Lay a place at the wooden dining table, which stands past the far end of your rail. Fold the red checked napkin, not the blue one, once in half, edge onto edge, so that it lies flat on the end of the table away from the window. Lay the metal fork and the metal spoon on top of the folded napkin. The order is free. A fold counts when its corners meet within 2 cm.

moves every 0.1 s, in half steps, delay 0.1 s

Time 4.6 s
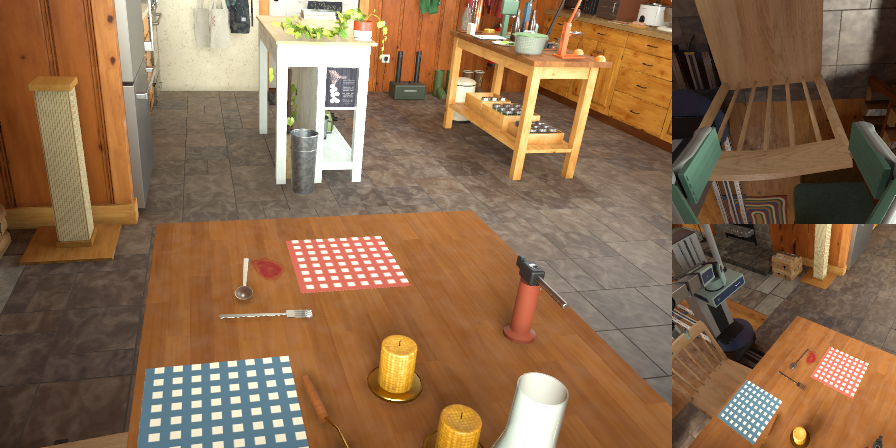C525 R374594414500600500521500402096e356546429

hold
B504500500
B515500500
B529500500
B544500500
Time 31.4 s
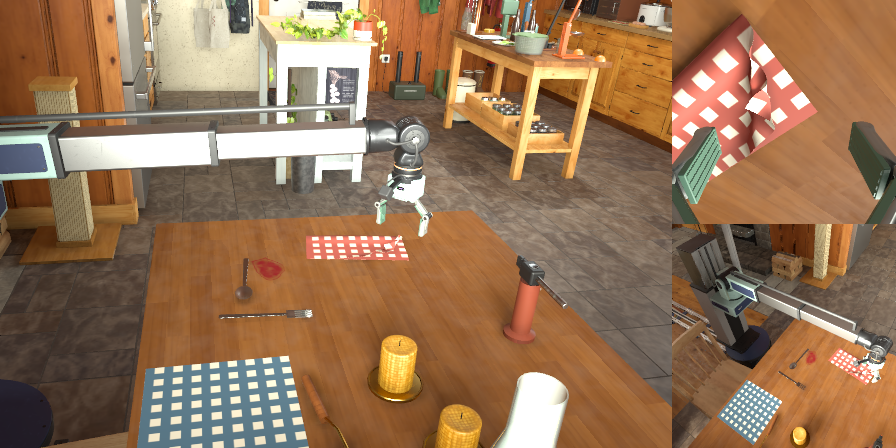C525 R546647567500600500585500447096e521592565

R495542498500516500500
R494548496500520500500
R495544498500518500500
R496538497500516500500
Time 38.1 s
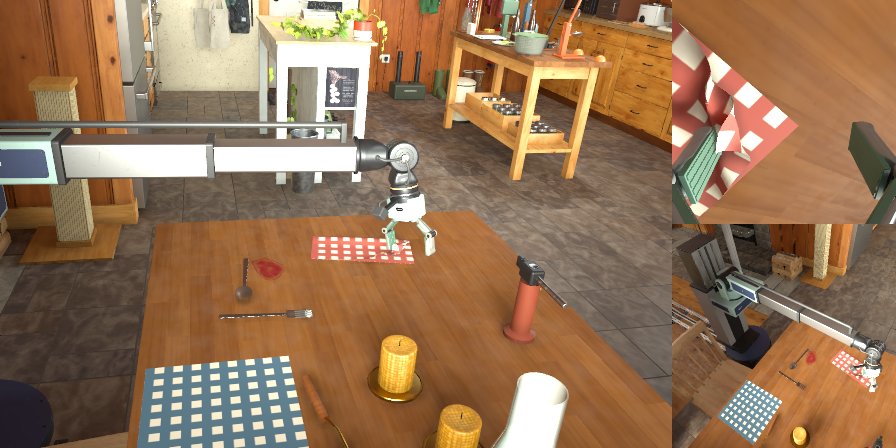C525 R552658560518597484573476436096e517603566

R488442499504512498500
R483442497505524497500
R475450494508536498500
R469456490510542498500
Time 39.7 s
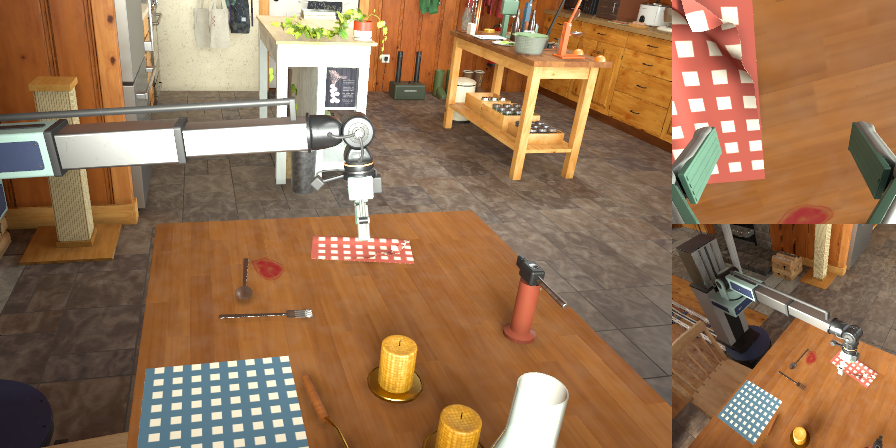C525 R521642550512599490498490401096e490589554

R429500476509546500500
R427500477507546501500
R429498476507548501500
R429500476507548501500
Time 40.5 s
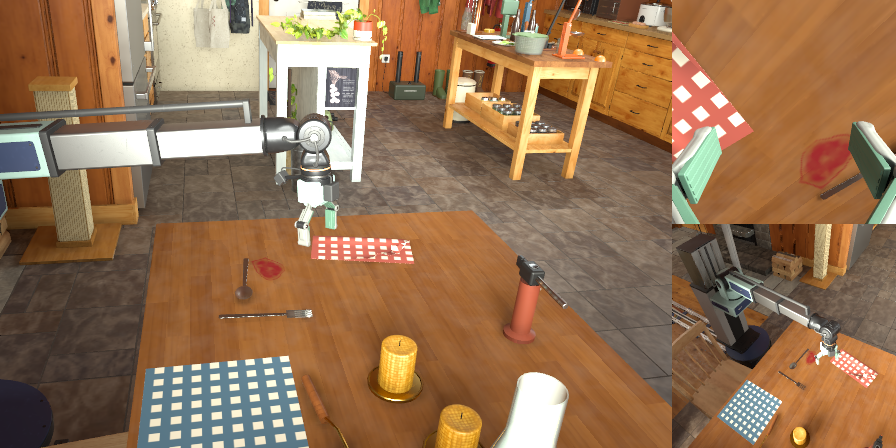C525 R497642542507600494445499416096e468588545

R427498477505546502500
R429500476505546502500
R429500476505546502500
R429500476505546502500
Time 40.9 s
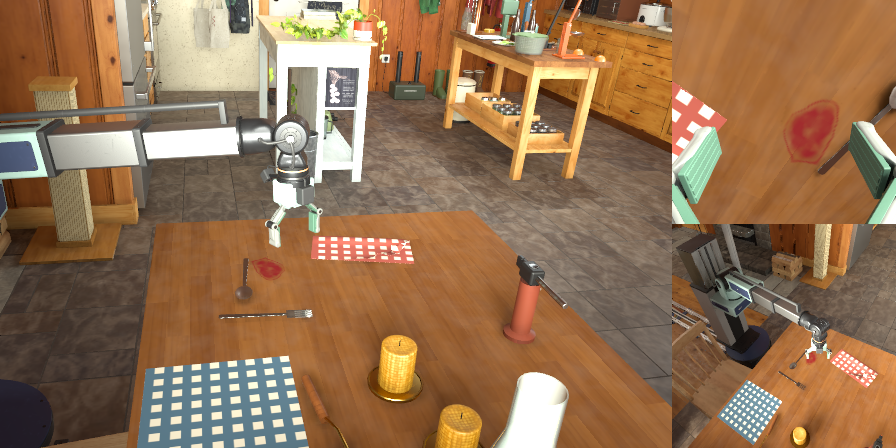C525 R485642538505600496425501434096e457588540

R424500474505548502500
R421502473504548503500
R422506475504548505500
R430512478504546505500
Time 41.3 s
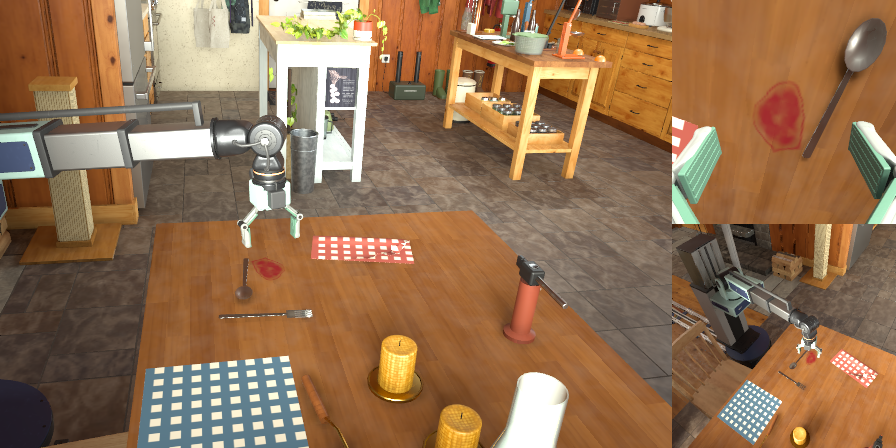C525 R472642533503600498410502458096e445588536

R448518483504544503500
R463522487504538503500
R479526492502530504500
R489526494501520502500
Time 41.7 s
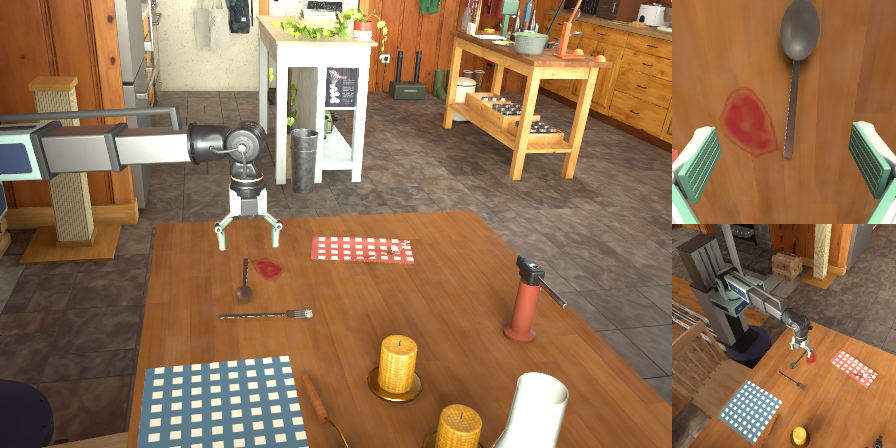C525 R462645530501600499402501482096e437591532

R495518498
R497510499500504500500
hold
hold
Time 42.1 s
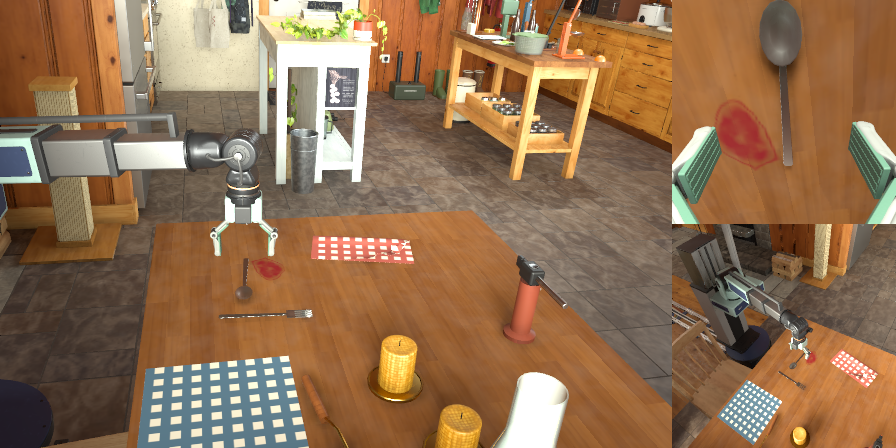C525 R460648529500600500400500491096e435594531

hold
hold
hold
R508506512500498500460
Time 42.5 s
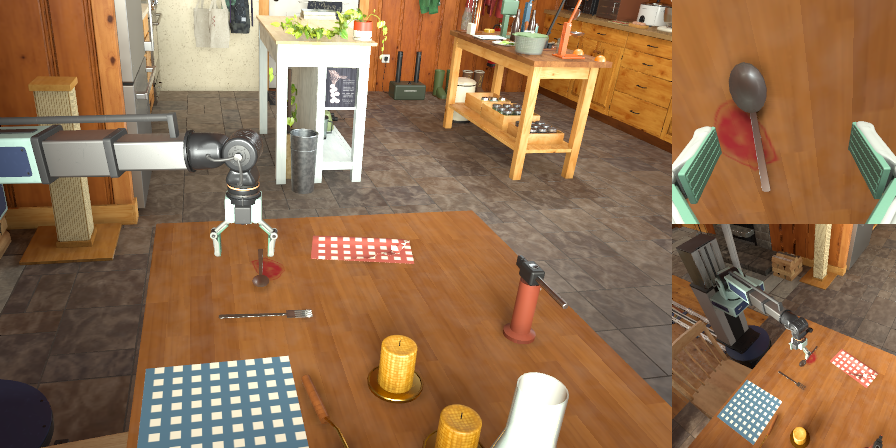C525 R460648529500600500400500492096e435594531

R516514525500496500460
R527526543500494500460
R533534551500494500460
R531540552500496500478
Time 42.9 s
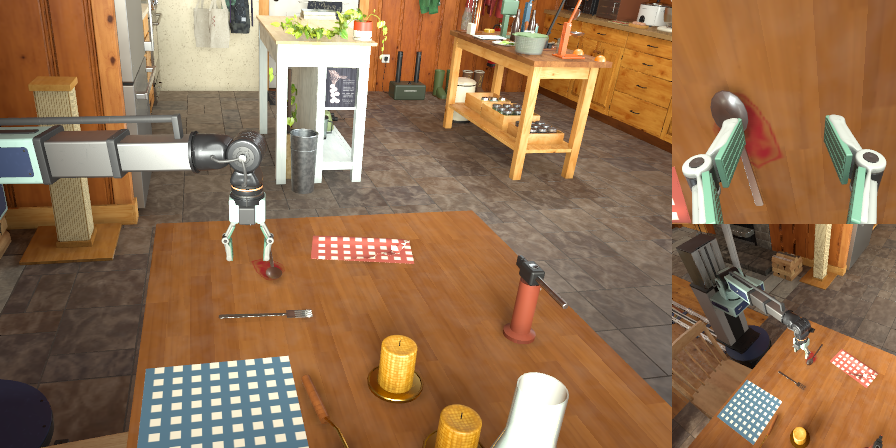C525 R463651534500600500401500489049e439597536

R527544543
R515542528
R507534514
R503520505
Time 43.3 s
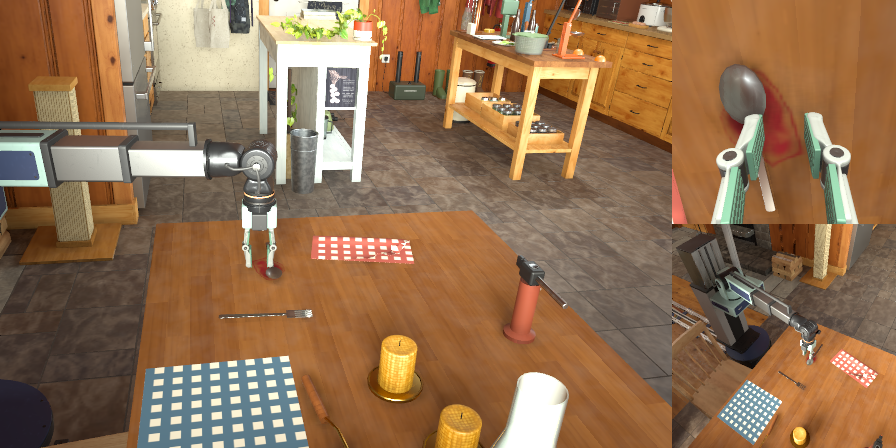C525 R467657540500600500401500488033e442601541

hold
hold
R498514501
hold
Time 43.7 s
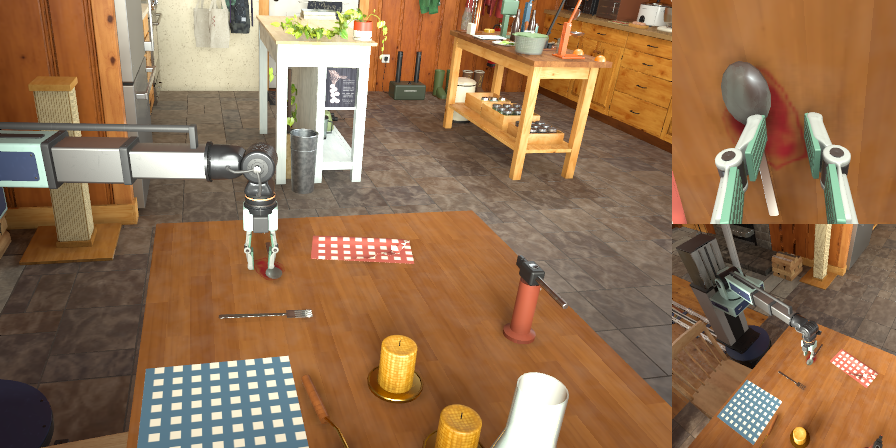C525 R468658541501600499401501488032e442603541

hold
hold
R496512500502498504467
hold
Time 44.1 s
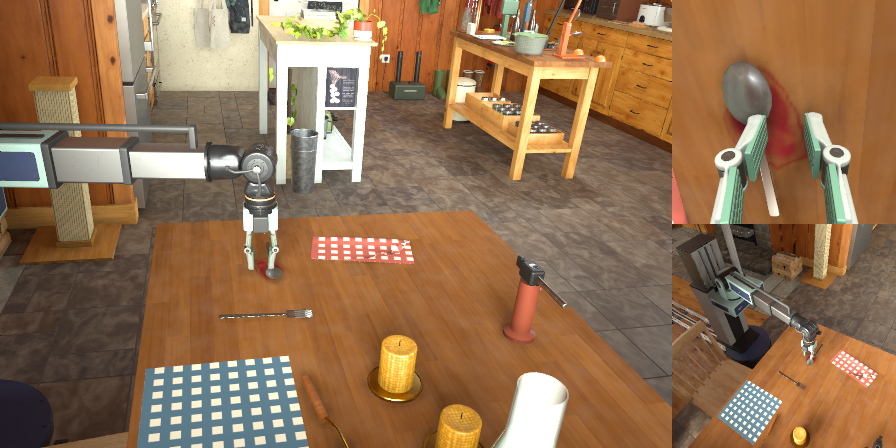C525 R468658541502600499401502488032e442603541

hold
hold
hold
R500512500
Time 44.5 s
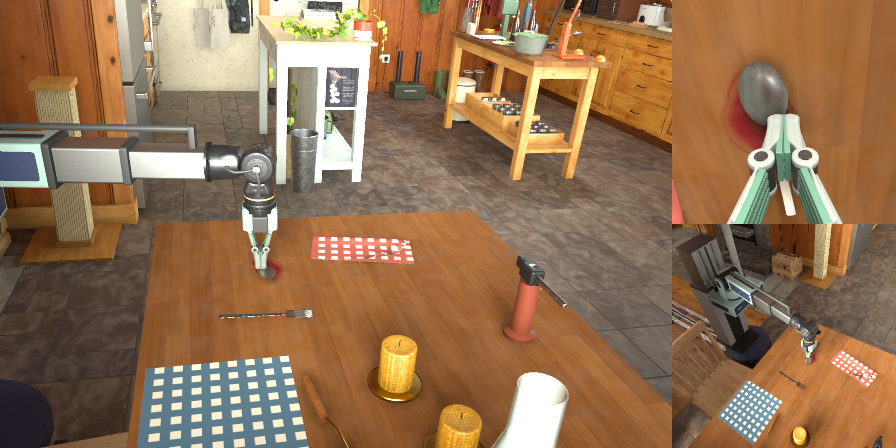C525 R467658541501600500401501487000e442603541

hold
hold
R503498501
R504484500
R507472501
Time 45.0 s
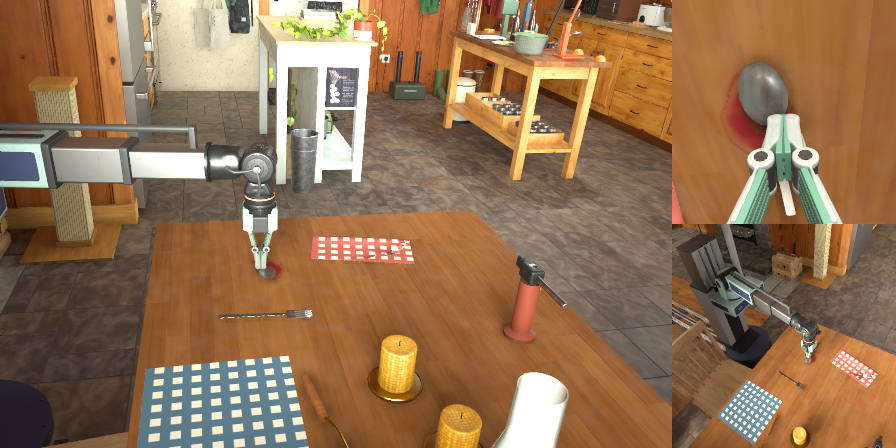C525 R468658541501600500401501487000e442602541

R506464499
R506472499
hold
hold
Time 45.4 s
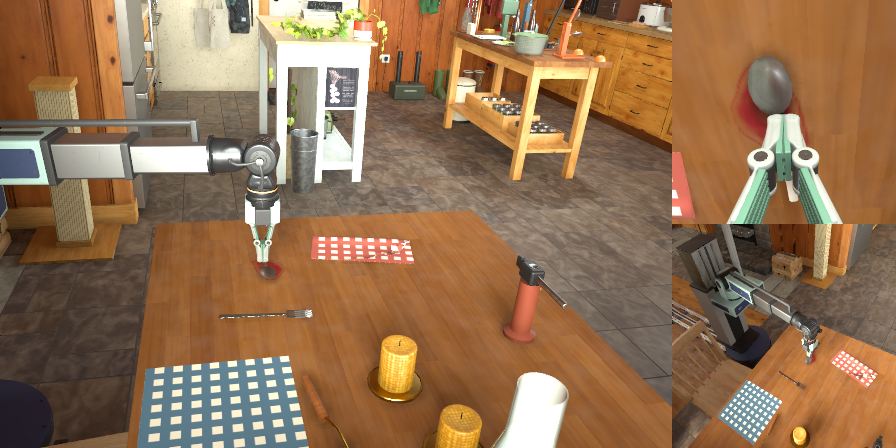C525 R469654541500600500401500487000e443598541

hold
R499500521501494502536
R498502538501488502500
R497514550500484500500
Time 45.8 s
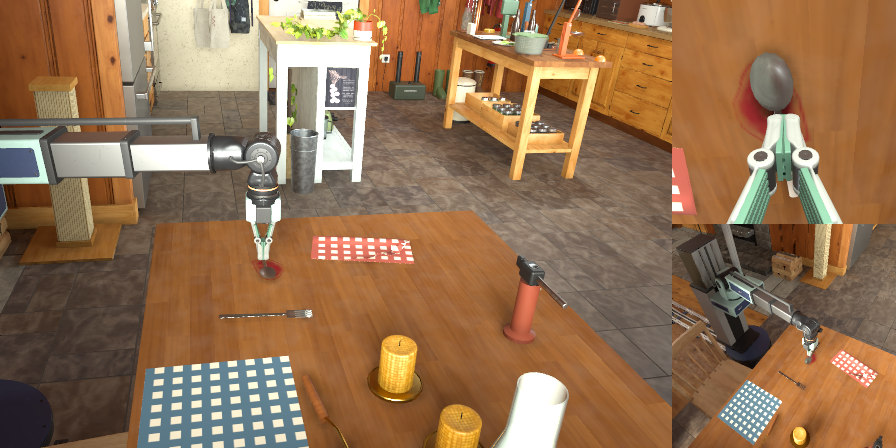C525 R469653542500600500401500486003e444598541

R496530544500484500500
R497540530500488500500
R498538514
R500526504
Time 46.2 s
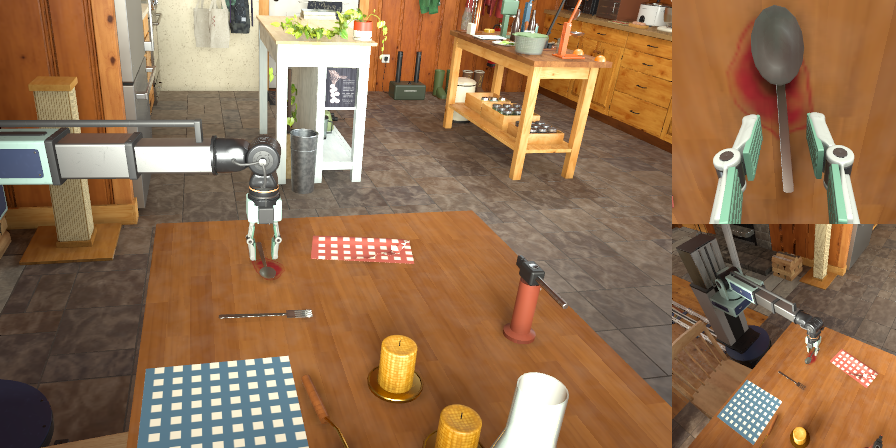C525 R468658549499600500403500477036e443602548

hold
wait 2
R500500500500500500464
hold
hold
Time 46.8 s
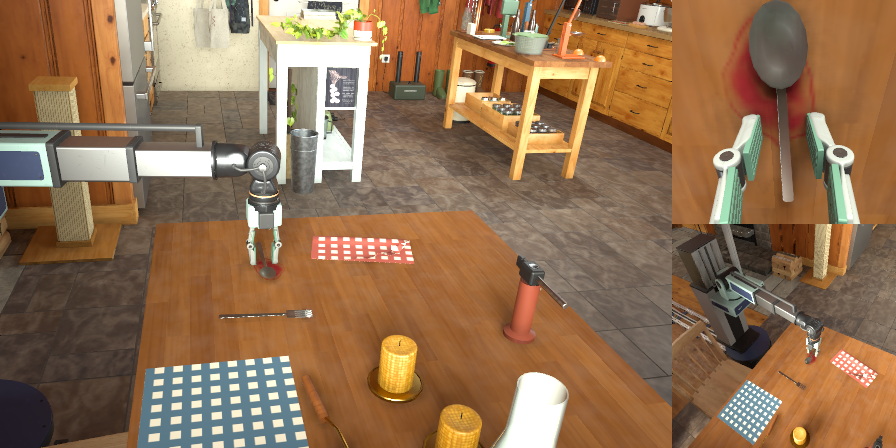C525 R468660550500600500403500477036e443604548

hold
hold
hold
hold
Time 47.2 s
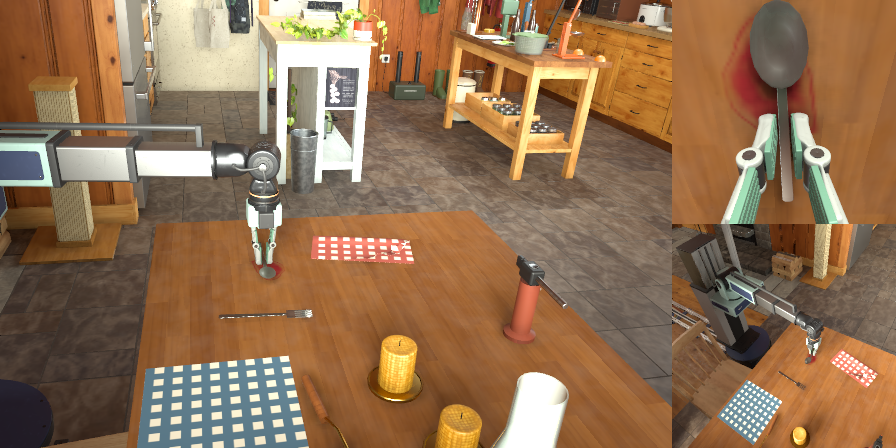C525 R468660550500600500403500477011e443604548

hold
R500482500
R501462502500498500500
R506446504500490500500
R512444507500480500500
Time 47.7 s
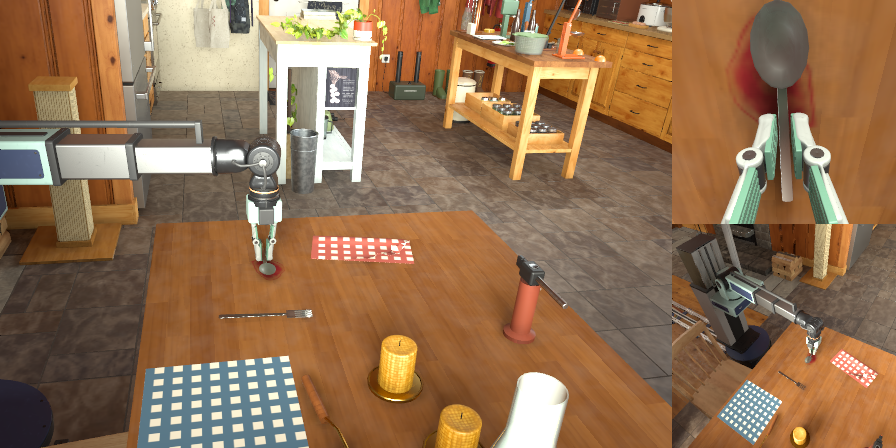C525 R468656550500600500403500476011e443602548

R524450513500468500500
R533456518500460500500
R542466524500454500500
R551476529500454500500
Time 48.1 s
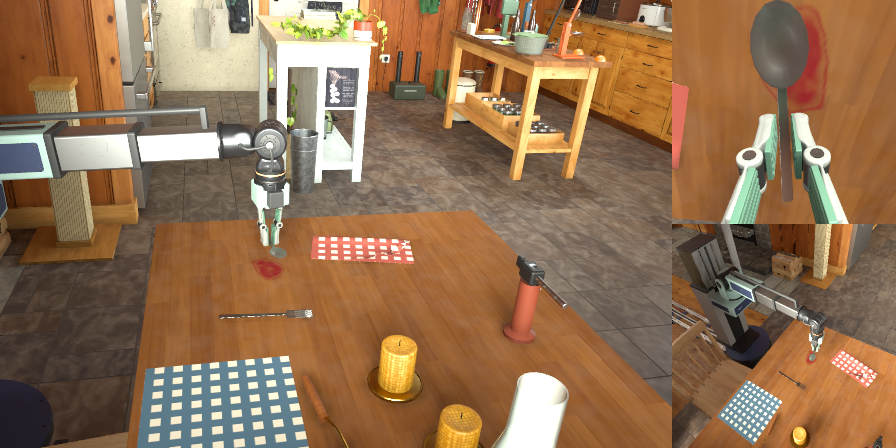C525 R472648552500600500409500459011e447594550

R560488534500454500500
R568494537500454500500
R572498539500452500500
R572500539500452500500
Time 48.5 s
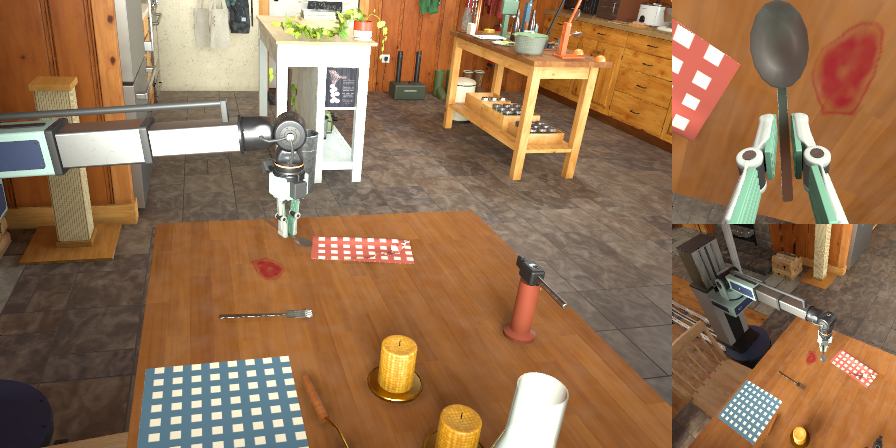C525 R484646558499600500426499433011e459591556

R572500539501454497500
R572500539501454497500
R572500541502454499500
R572500541500454500500
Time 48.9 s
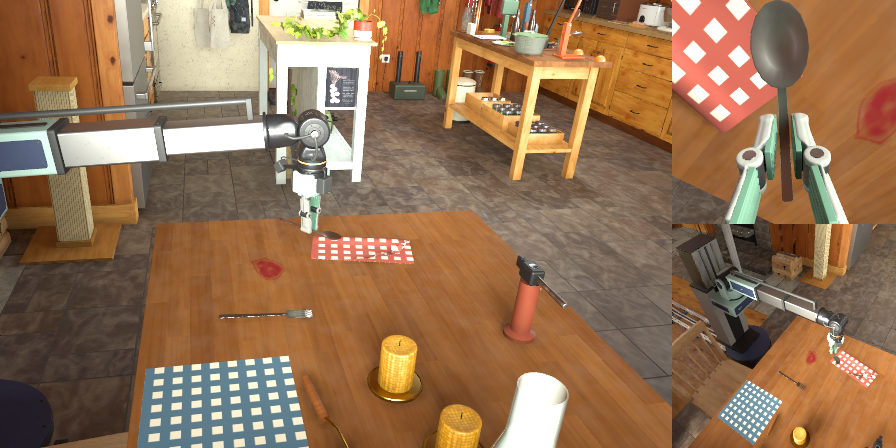C525 R495646564500600500444500417011e468591561

R572500541500454500500
R570500540499454498500
R569504538499454498500
R565508536500454500500
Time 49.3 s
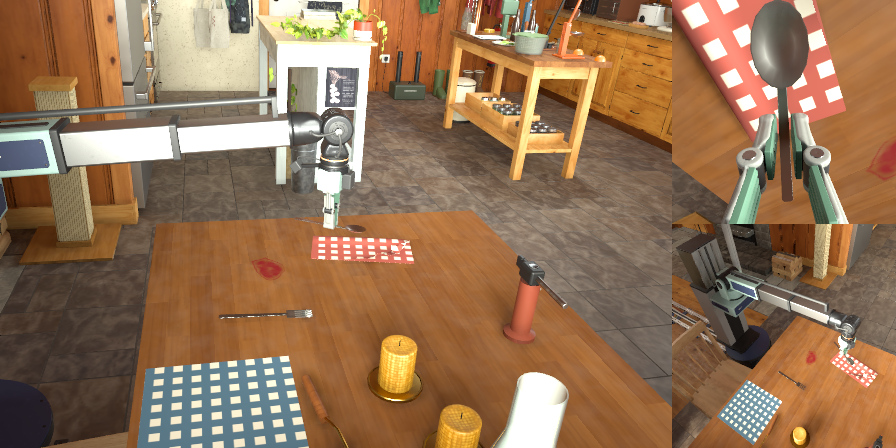C525 R507646571500600500469500405011e481591567

R557516533500454500500
R549526528500456500500
R537544522500468500500
R529560515
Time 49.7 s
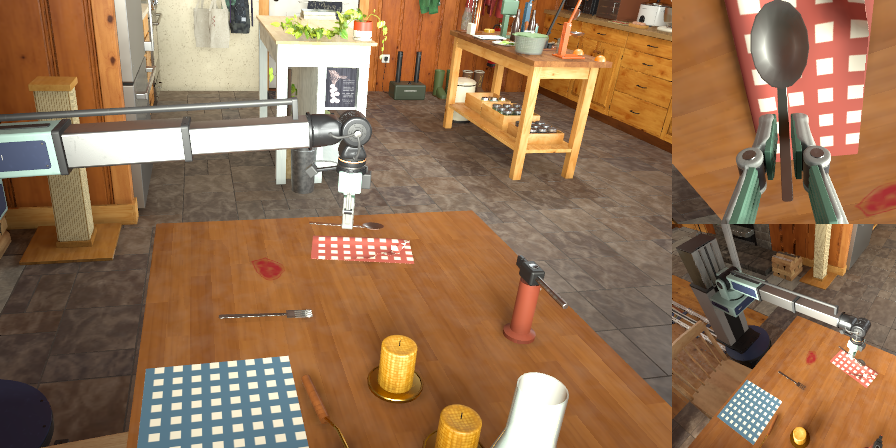C525 R516649577500600500495500400011e491593572

R518562509
R508550503
R501528502
hold
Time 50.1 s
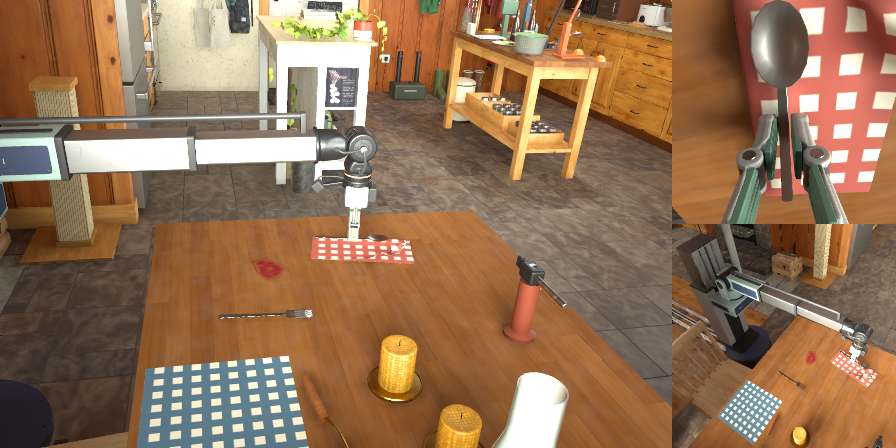C525 R519658578500600500499500400011e495601575

hold
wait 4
R500500500500498500540
R500500500500498500540
R500500500500500500540
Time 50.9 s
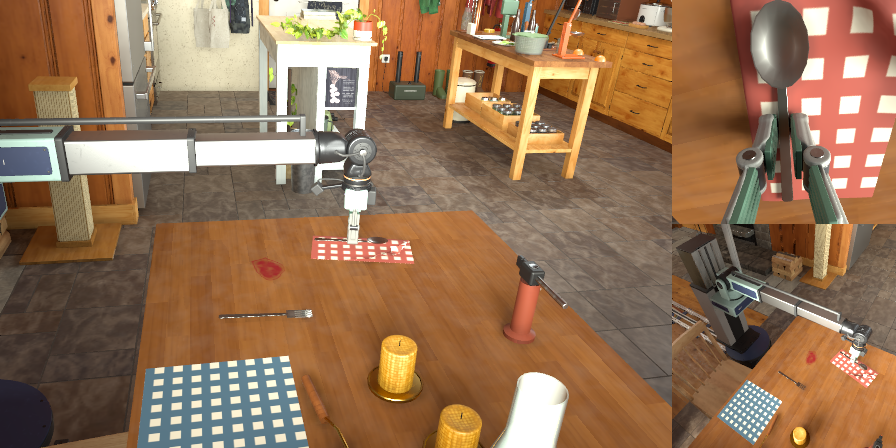C525 R519659578500600500499500400011e495603575

R500500500500500500540
R500500500500500500540
R500500500500500500540
R500500500500500500540
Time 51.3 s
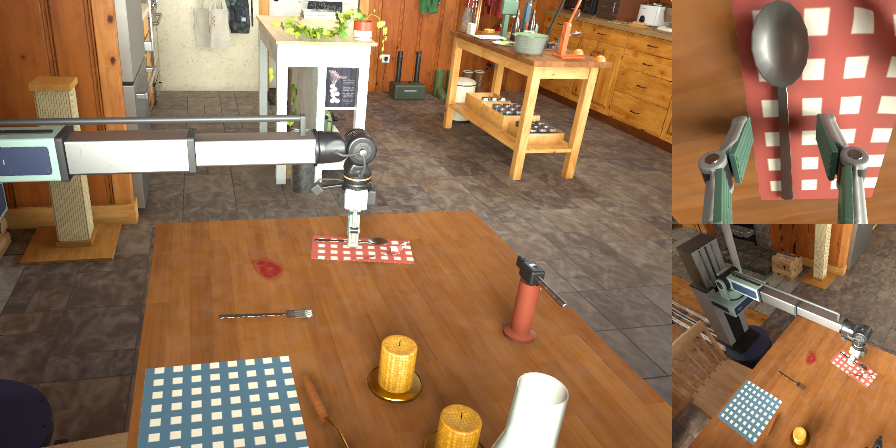C525 R519659578500600500500500400051e495603575

R500500500500500500540
R500500500500500500540
R500500500500500500540
R500500500500500500528
hold
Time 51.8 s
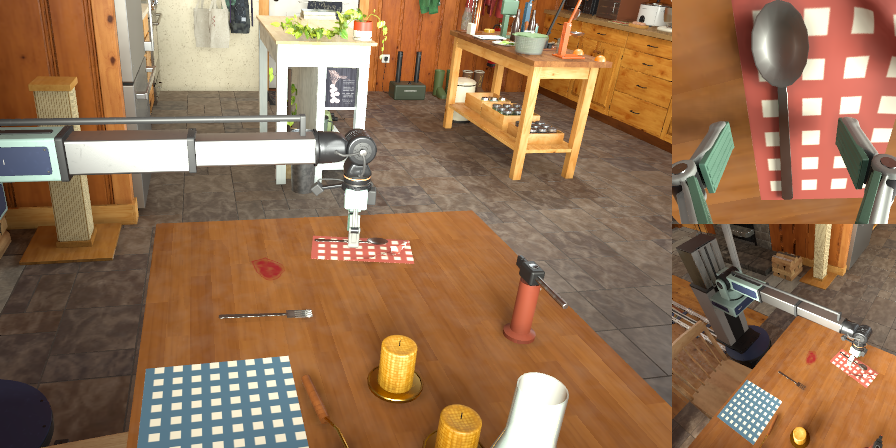C525 R519659578500600500500500400091e495603575

R502496499
R501478497
R505460496
R515448491499490498500
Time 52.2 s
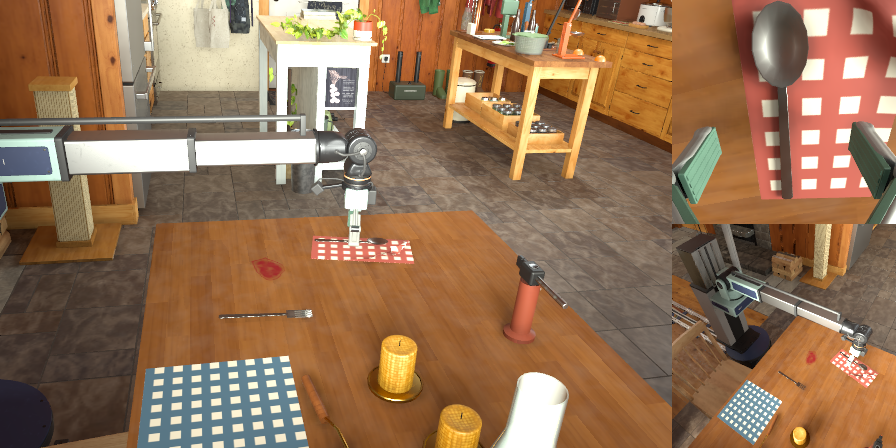C525 R519658578500600500500500400096e495602574

R526450485496480497500
R540462477496468495500
R549478473493460494500
R555492467490454494500
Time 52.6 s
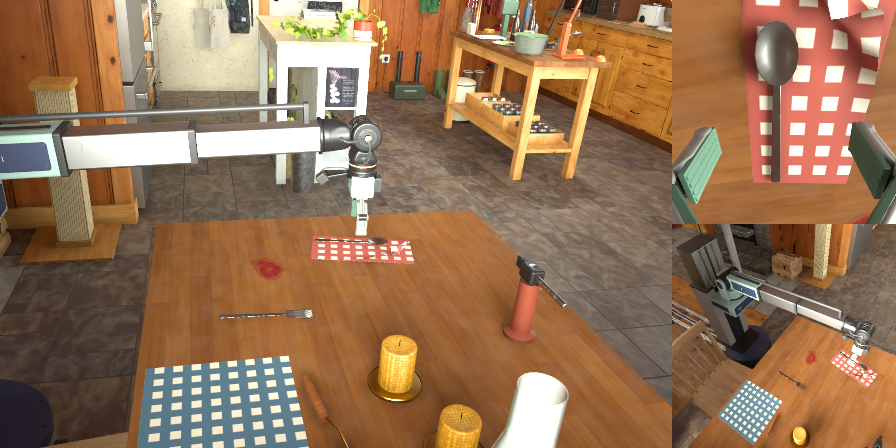C525 R523650576501600499509499400096e497595573

R562500467490454494500
R563500466490454494500
R564502463491454495500
R566504462489454496500
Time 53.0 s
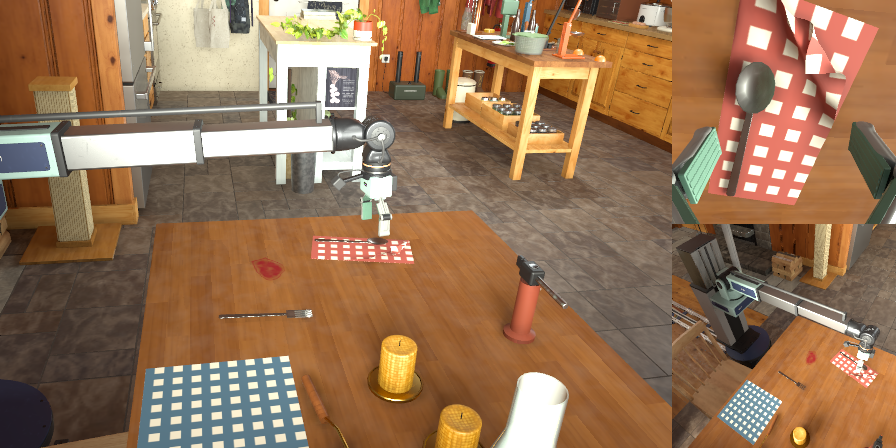C525 R533649570506600494535493407096e505594570

R566506462489454496500
R559510466488456497500
R547514473489460496500
R532520483492470497500
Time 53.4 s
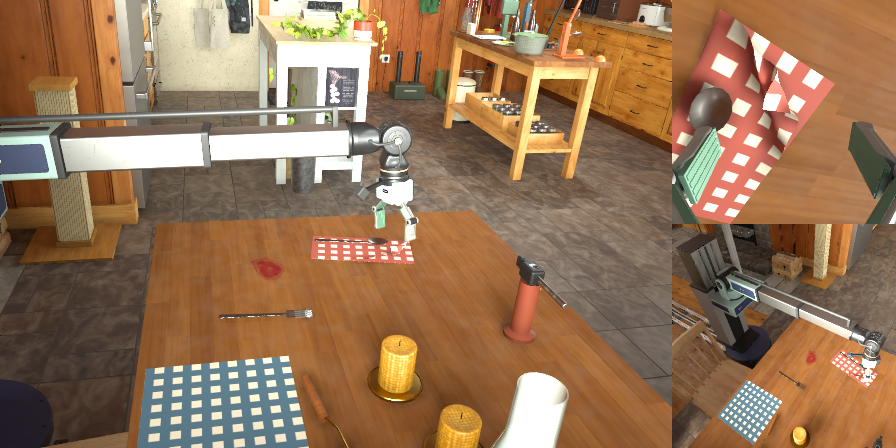C525 R544650564510599491558487420096e513595567

R517524490495480498500
R509520496497488499500
hold
hold
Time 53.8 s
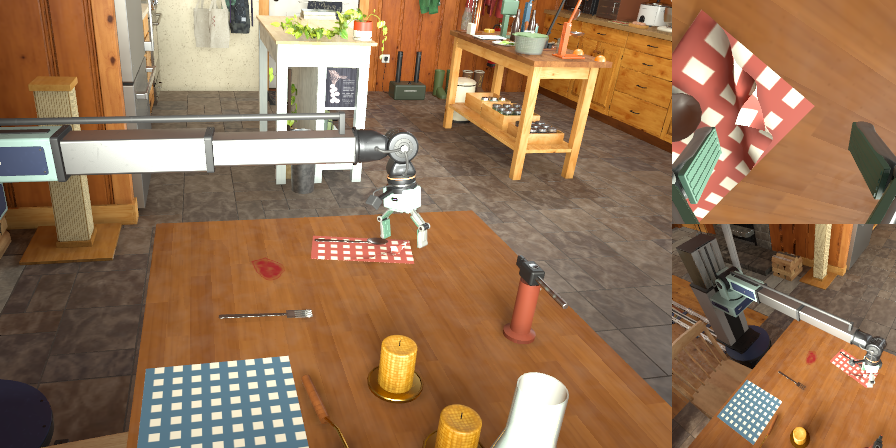C525 R548654562512599488570483430096e516599566

hold
R501508497503502505500
R504516494506502508500
R506524493506502508500
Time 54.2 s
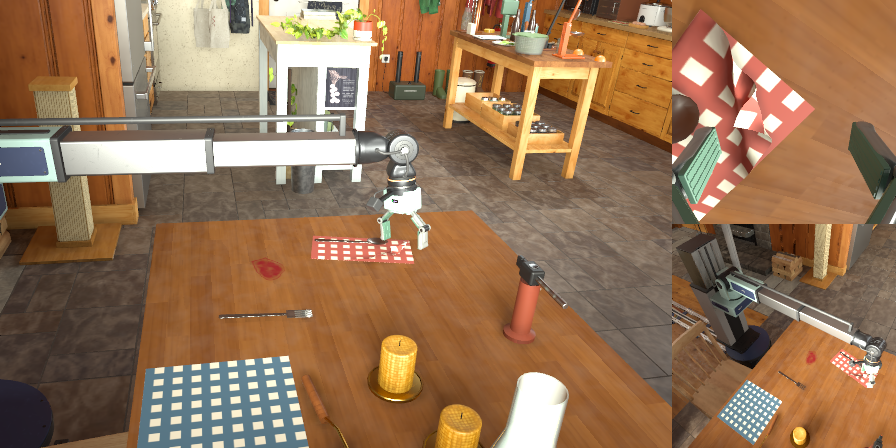C525 R548655561510599489570485430096e518600565

R506526493
R506524493499500498500
R509520491495500494500
R514512487491500491500
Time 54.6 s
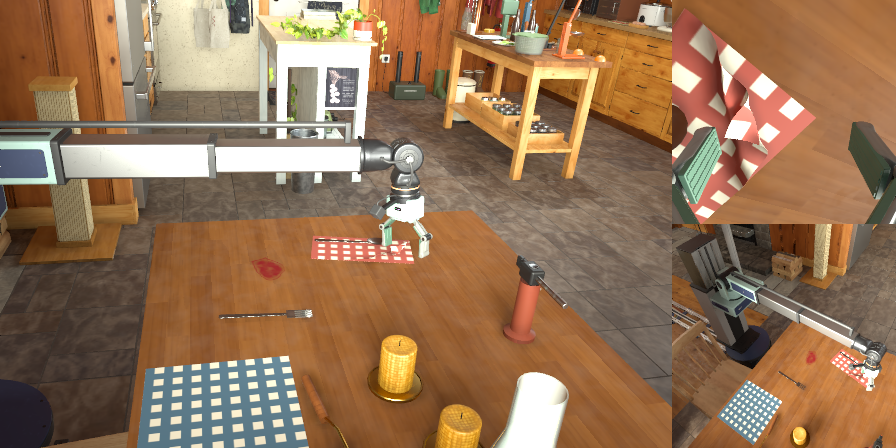C525 R549659560509599491570487430096e519602564

R517502483489500490500
R519496480491500491500
R519494480492500493500
hold
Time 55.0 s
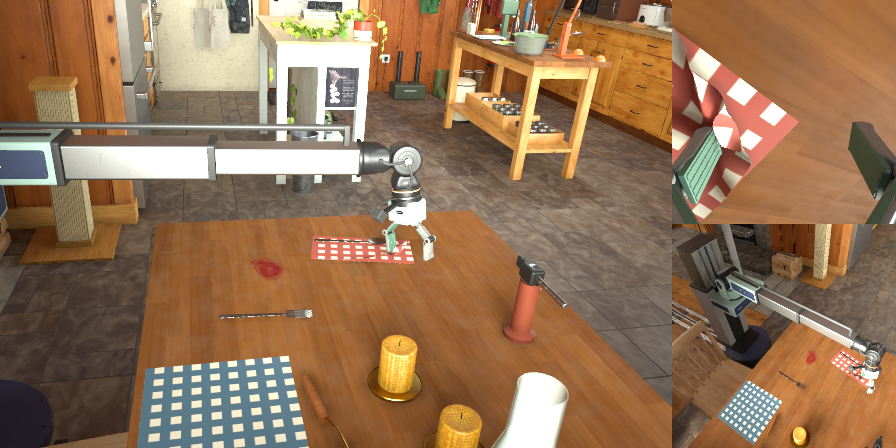C525 R552659557515598485569479431096e519604564

R507498492
hold
hold
hold
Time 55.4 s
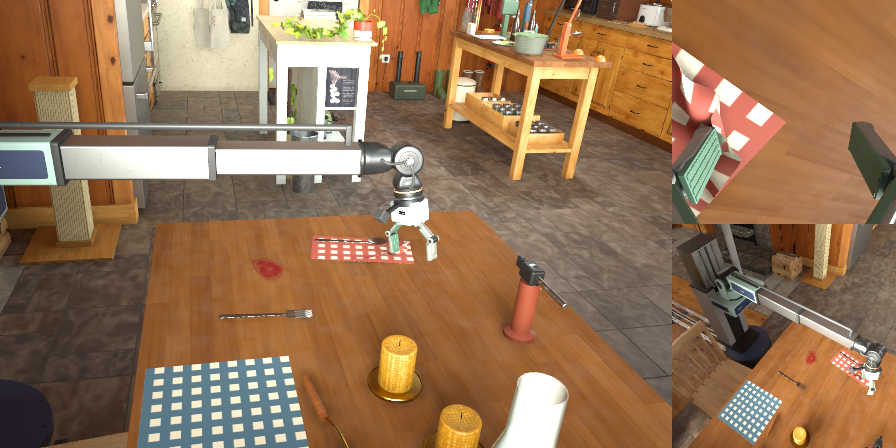C525 R553659556516597484569477431096e519604563

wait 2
R499494503504500505500
R500486504511500508500
R498480505516500515500
R497482504518500516500
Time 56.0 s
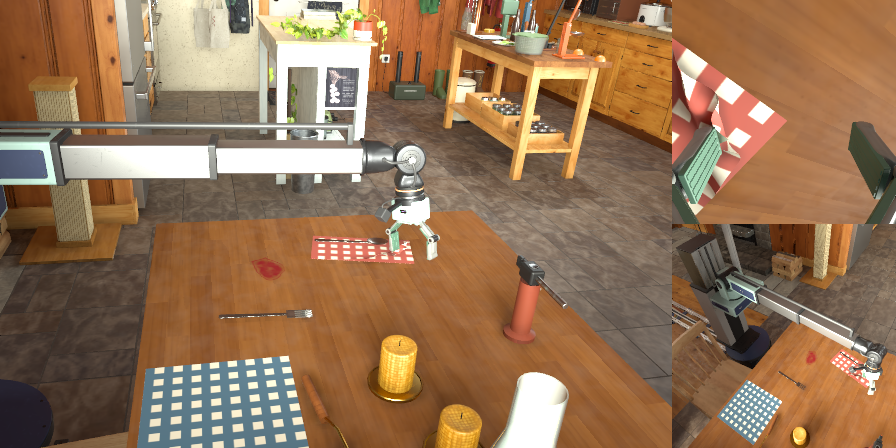C525 R553658557513598487569481430096e520603562

R497488504513500514500
hold
hold
hold
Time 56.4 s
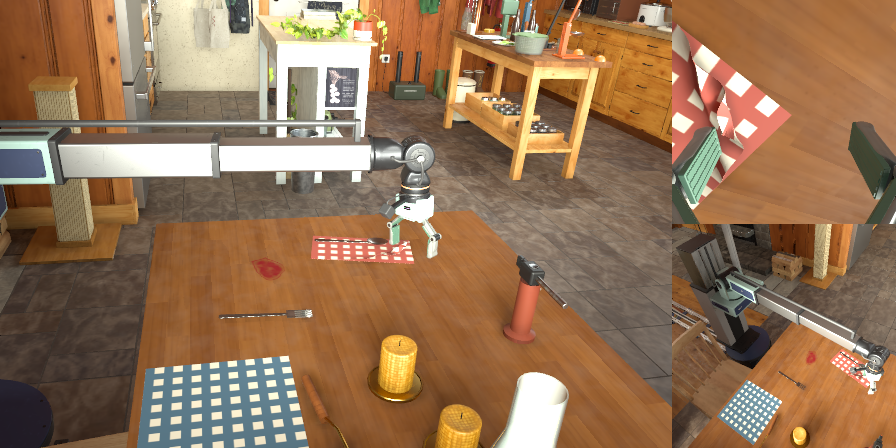C525 R553656557506600494570491429096e524600559

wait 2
R490502511503500501500
R478504524504500505500
R466506536508500507500
R461506540508500507500
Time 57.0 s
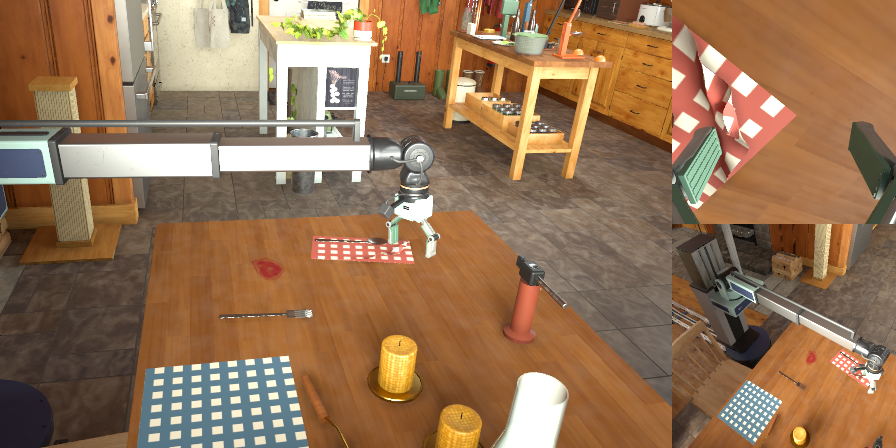C525 R552656558505600495570493429096e524600560

R464504537508500507500
R471502531507500506500
R482502517
hold
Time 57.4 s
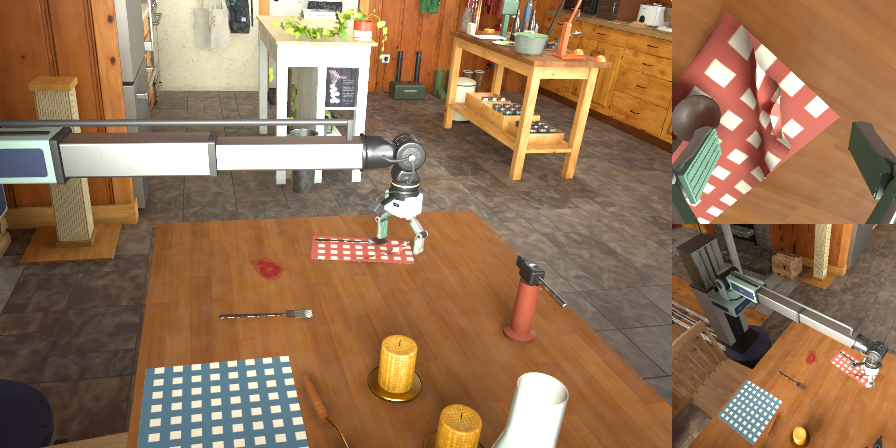C525 R545657565501600500571499429096e519601563

hold
R500500500
hold
hold
R500500500500500500460
R500500500500500500460
R500500500500500500460
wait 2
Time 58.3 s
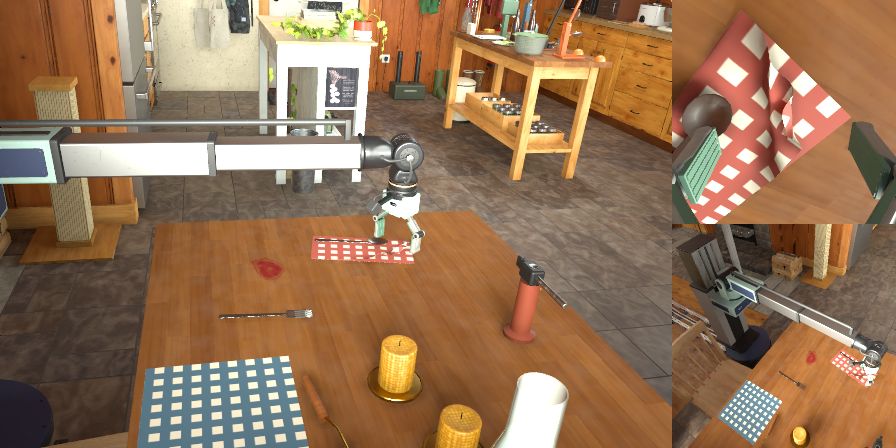C525 R544657566500600500571500429096e519601563

hold
R500500500500500500460
R500500500500500500460
R500500500500500500460
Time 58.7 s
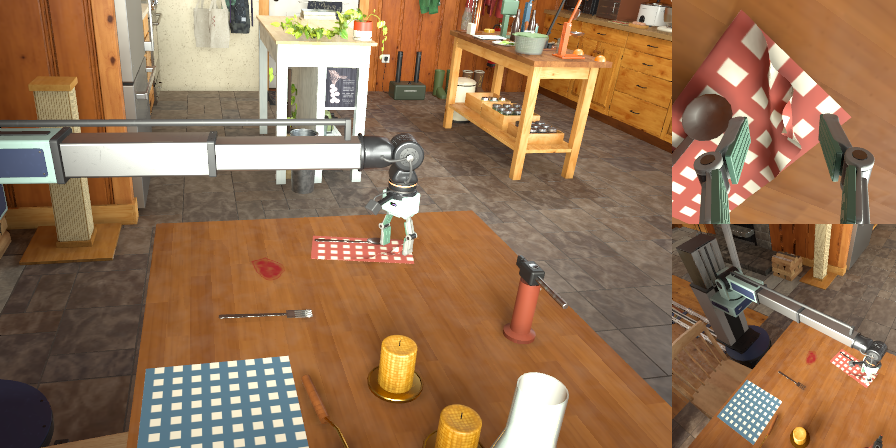C525 R544657566500600500571500429056e519601563

R500500500500500500460
R500500500500500500466
hold
hold
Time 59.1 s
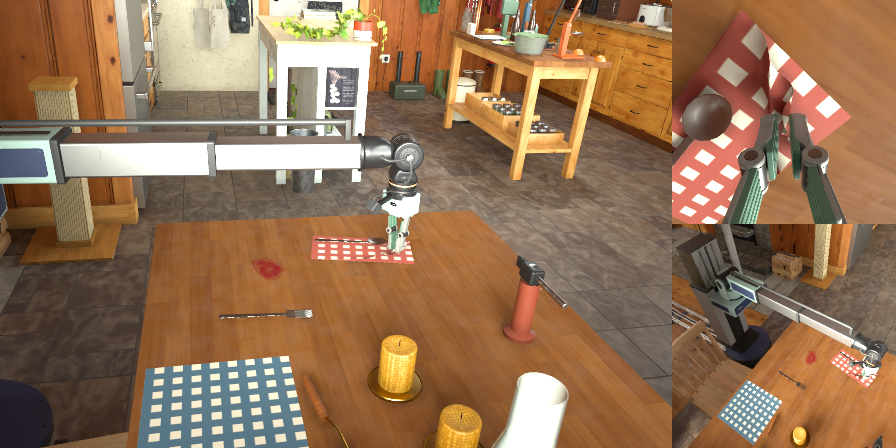C525 R544657566500600500571500429001e519601563

hold
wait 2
R503494496
R506486495
R509480491
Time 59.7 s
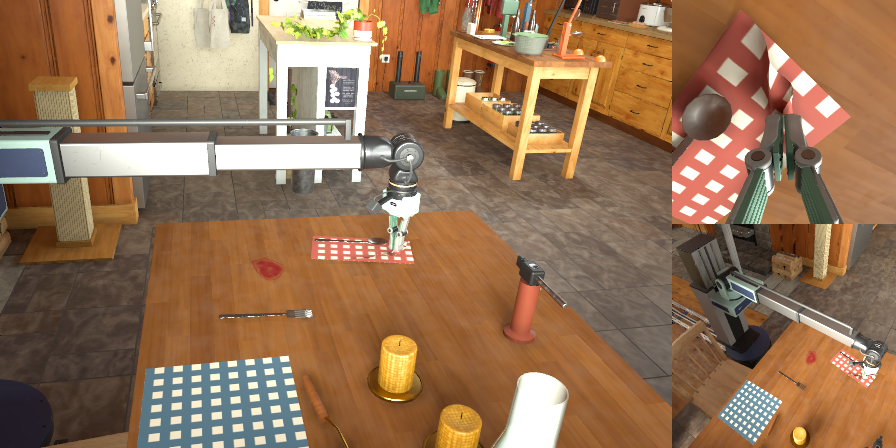C525 R545656566500600500571500429001e519601563

R509478491
R509478491
R511478490
R513478490
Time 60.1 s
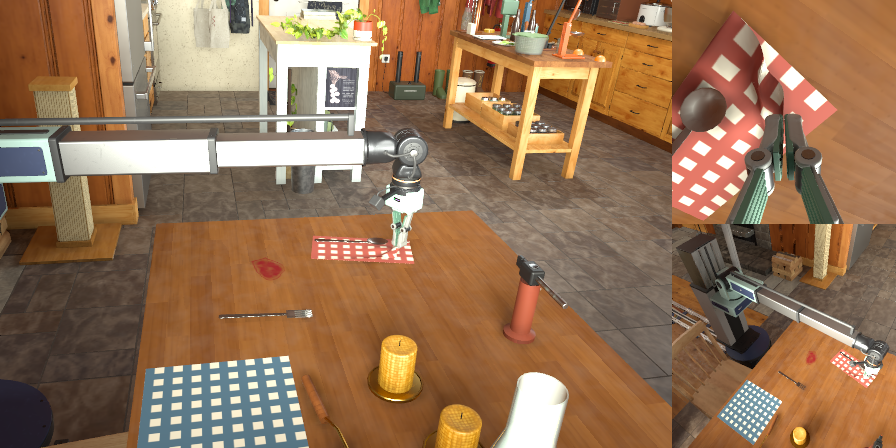C525 R546653564500600500571500429001e521598562

R512480488
R512480488499498503500
R510482489
hold
